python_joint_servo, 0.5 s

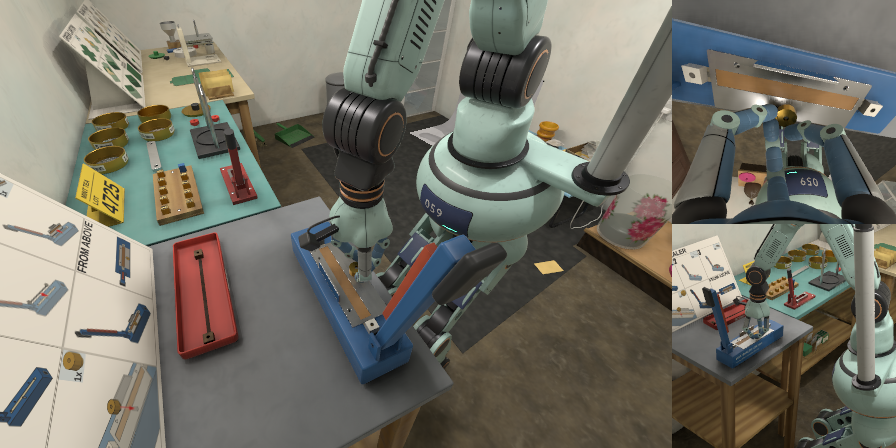R joints -10 17 126 -4 28 132, 353 70 78, 0 0 -100, -48 -88 0, 16, tips 0 -17 146, -8 14 136, -11 -11 139. Torso joints 218. Base. Camera 586 341 498, -42 -61 -67, -81 58 -2
arm.servo_j([-0.180, 0.295, 2.195, -0.064, 0.482, 2.306])
arm.gripper.move(0.016)
arm.move_thumb(0.000, -0.017, 0.146)
arm.move_index(-0.008, 0.014, 0.136)
arm.move_middle(-0.011, -0.011, 0.139)
torso.move(0.218)
base.move(0.000, 0.000, 0.000)

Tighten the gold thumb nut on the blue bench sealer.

arm.servo_j([-0.181, 0.238, 2.189, -0.074, 0.542, 2.593])
arm.gripper.move(0.037)
arm.move_thumb(0.000, -0.037, 0.146)
arm.move_index(0.020, 0.021, 0.143)
arm.move_middle(-0.030, 0.010, 0.145)
